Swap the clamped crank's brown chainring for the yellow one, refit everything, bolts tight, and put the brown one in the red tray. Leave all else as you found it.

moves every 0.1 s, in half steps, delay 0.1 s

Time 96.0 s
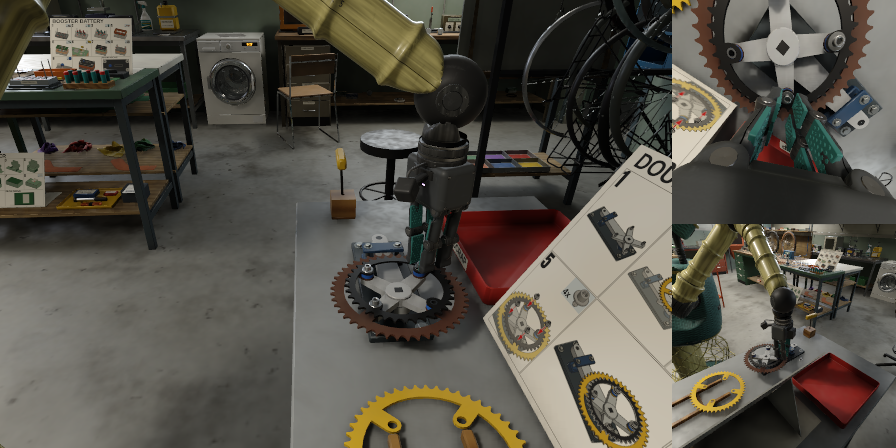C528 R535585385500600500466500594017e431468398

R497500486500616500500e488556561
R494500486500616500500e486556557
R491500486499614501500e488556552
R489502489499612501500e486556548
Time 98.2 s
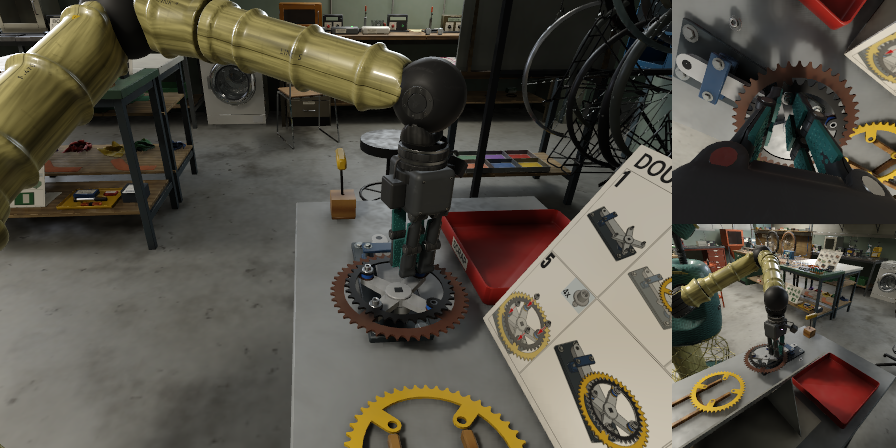C528 R528585382500600500546500411010e420507431

R507498490500398500500e510458476
R510498493500394500500e511454472
R511498494499394499500e511452469
R513498498499394499500e512450467
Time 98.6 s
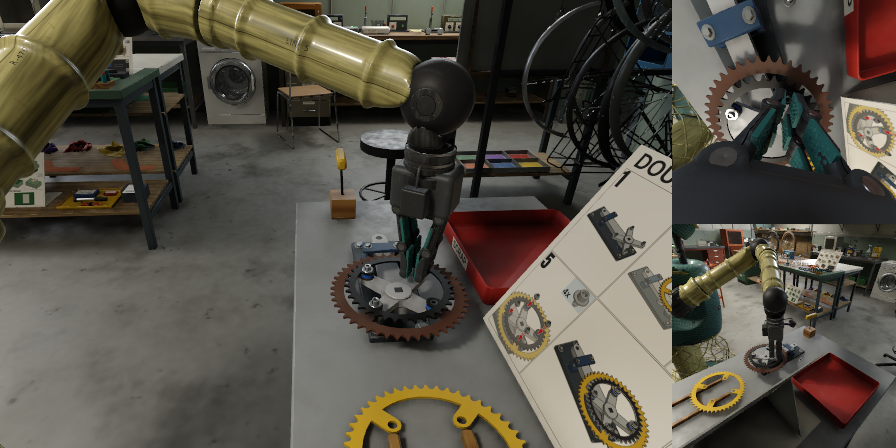C528 R530585380500600500594500467008e423497425

R513498501500392500500e512450465
R513498504500388500500e514448460
R511498506500388500500e514448457
R510498510501388501500e514446455
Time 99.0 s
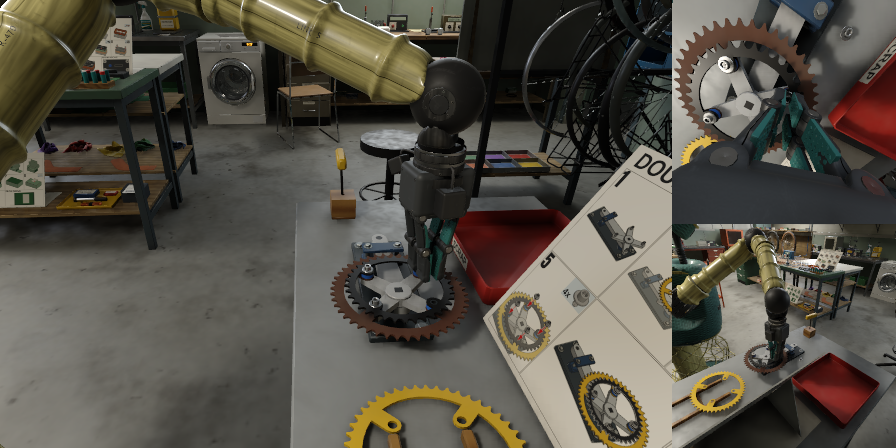C528 R533585380500600499588500548008e426487417

R509498511501386501500e512444450
R504498513503384500500e512442445
R503498514503384500500e512442442
R500498514503384500500e514442438
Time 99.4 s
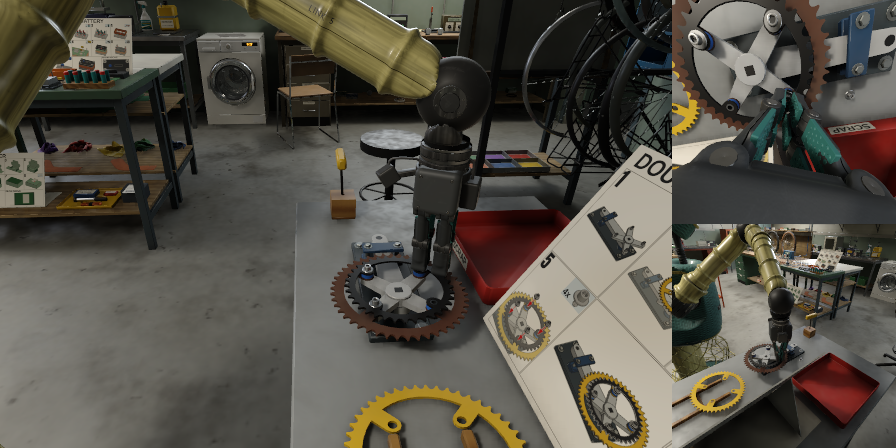C528 R535585383500600499520501598008e429475406

R497498514501384501500
R493498513501384501500
R490498513503384500500e516442421
R487498510503384500500e518448419
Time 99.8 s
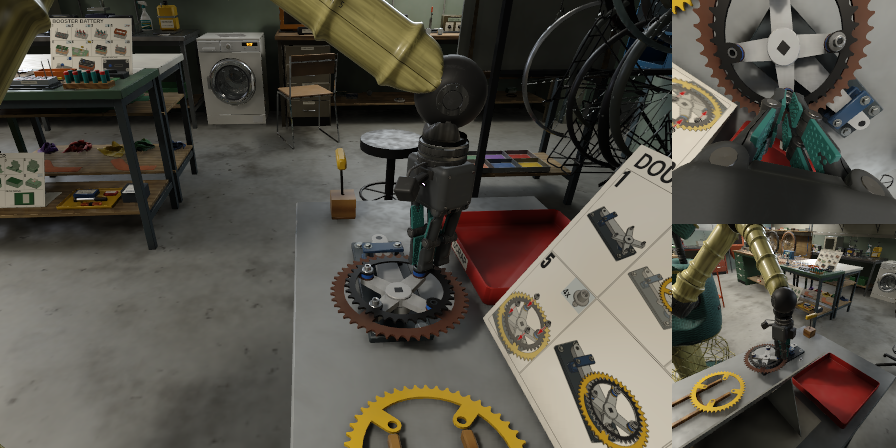C528 R534585386500600499437501577008e432463391

R486498509501384501500e522450412
R484498504501386501500e527452404
R484498502501386501500e532456399
R484498499501384501500e536464395
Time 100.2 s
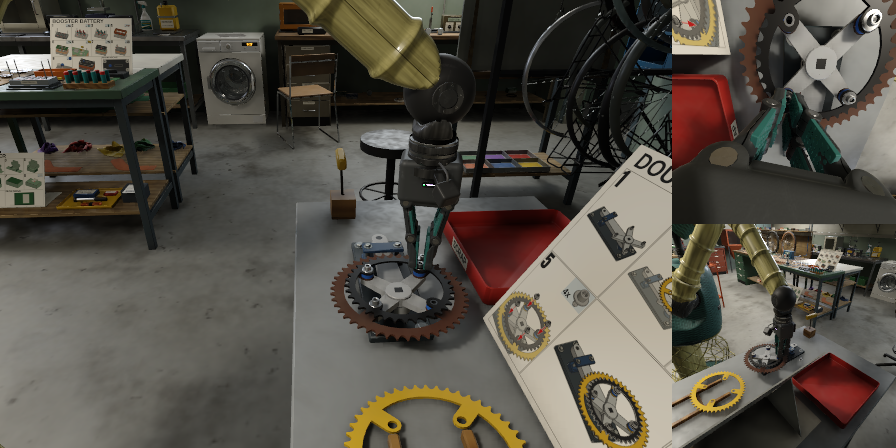C528 R532585387501600499401501511008e435455377

R486498494501384501500e539470392
R487498490501384501500e543476388
R489498489500384503500e547484386
R491498489500396503500e546492396
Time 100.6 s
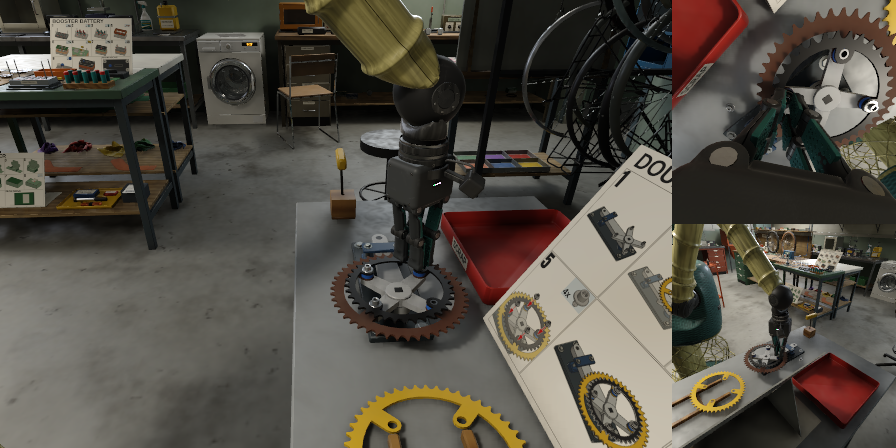C528 R529585386501600499437500422008e445448349

R494498492501416501500e539498415
R497498494501442501500e528500440
R497500497501474501500
hold
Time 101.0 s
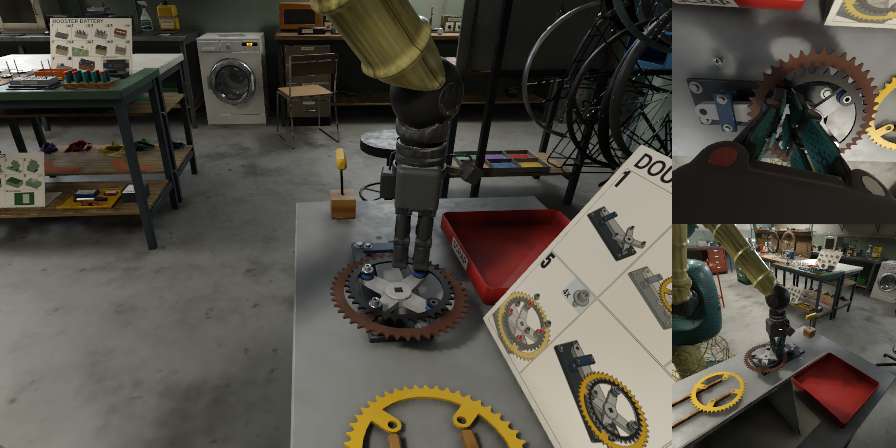C528 R528585384501600500485500401008e451447337

R499500501
hold
R500500503500516500509
R500500506500548500500
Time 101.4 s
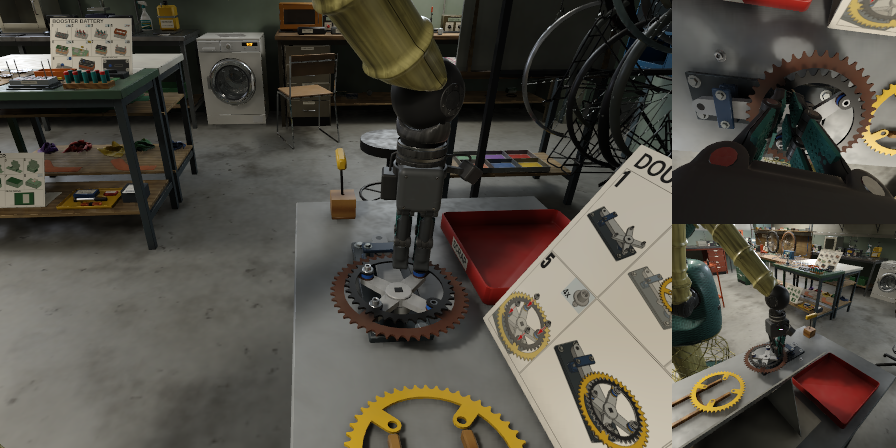C528 R528585384500600500483500401009e451447337

R502500510500580500500e468502575
R506500514500602500500e460508598
R510500513500612500500e459514608
R511500508500616500500e460522606
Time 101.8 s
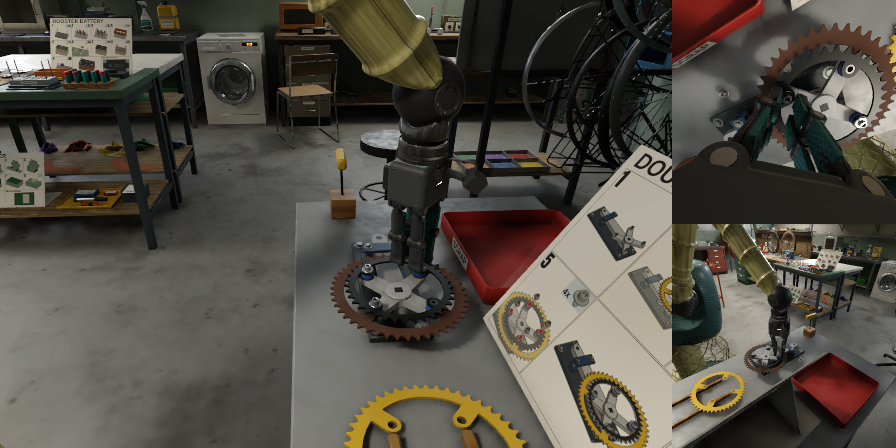C528 R529585386500600500430500429017e445448350

R511500506500616500500e463528604
R514500503500616500500e467534602
R514500500500616500500e471540598
R513500496500614500500e474544592
